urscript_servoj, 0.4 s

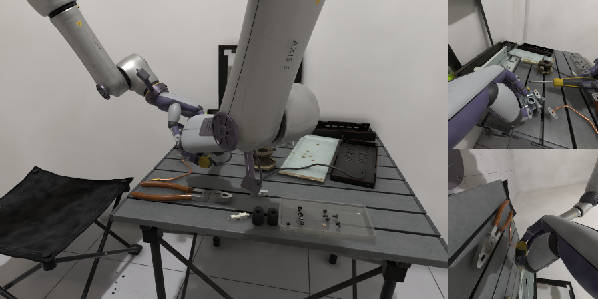R joints 22 82 95 -105 -43 -51, 519 -80 55, 54 47 -70, -52 84 17, 21, tips 16 32 137, 24 70 138, 6 69 138, -11 29 82. L joints 17 95 61 -112 -35 83, 602 62 23, -30 -55 -78, -88 48 0, 30, tips 17 -29 136, 24 -73 137, 5 -79 137, -11 -28 70. Camera 145 -487 320, 66 63 -40, 69 -72 -1
servoj([0.3812, 1.4315, 1.6652, -1.8247, -0.7587, -0.8987]) # right
rq_move(205) # right
set_thumb([0.016, 0.032, 0.137]) # right
set_index([0.024, 0.070, 0.138]) # right
set_middle([0.006, 0.069, 0.138]) # right
set_ring([-0.011, 0.029, 0.082]) # right
servoj([0.2975, 1.6525, 1.0726, -1.9497, -0.6082, 1.4494]) # left
rq_move(181) # left
set_thumb([0.017, -0.029, 0.136]) # left
set_index([0.024, -0.073, 0.137]) # left
set_middle([0.005, -0.079, 0.137]) # left
set_ring([-0.011, -0.028, 0.070]) # left

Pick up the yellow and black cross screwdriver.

servoj([0.3060, 1.2675, 1.8182, -1.7640, -0.7204, -0.8777]) # right
rq_move(241) # right
set_thumb([0.016, 0.045, 0.133]) # right
set_index([0.023, 0.062, 0.136]) # right
set_middle([0.005, 0.063, 0.135]) # right
set_ring([-0.011, 0.028, 0.074]) # right
servoj([0.2982, 1.6624, 1.0668, -1.9486, -0.6046, 1.4450]) # left
rq_move(218) # left
set_thumb([0.014, -0.050, 0.130]) # left
set_index([0.025, -0.068, 0.136]) # left
set_middle([0.004, -0.062, 0.130]) # left
set_ring([-0.011, -0.028, 0.071]) # left
